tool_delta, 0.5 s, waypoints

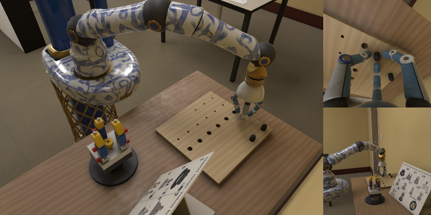R 289 655 614, -1 100 -1, 61 0 -79, 31, tips 0 -23 146, 20 12 146, -21 12 146. Base. Camera 704, -1 71 71, 100 2 0

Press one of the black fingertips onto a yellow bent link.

R500500509500500500495t500504500i495498500m504498500 B500500500
